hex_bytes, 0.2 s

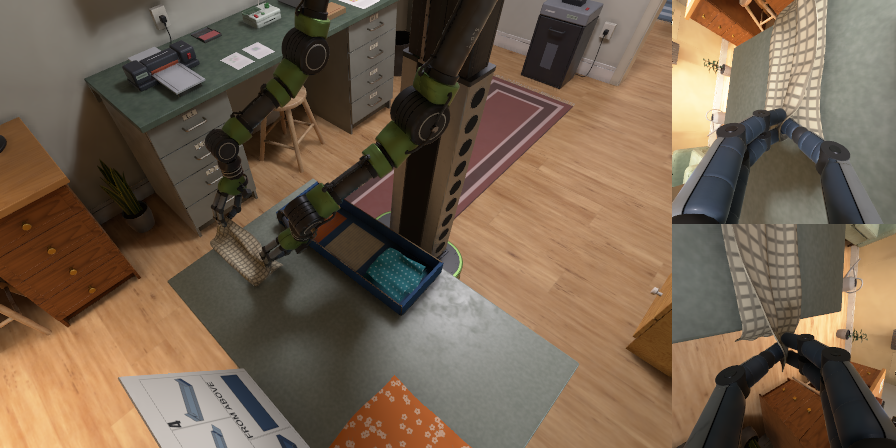R -398 903 787, -35 76 -55, -54 -64 -55, 0, tips 0 -5 146, 12 5 147, -12 6 148. L -245 904 640, -72 68 -9, 54 64 55, 0, tips 0 5 147, 12 -6 147, -12 -5 148. Base. Camera 950, -5 77 64, 100 7 0

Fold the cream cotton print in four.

8078A67BF7CC8127E5FFA8008008008008008008008008008197537C083280181AFF1800800800800800800800800800800800800
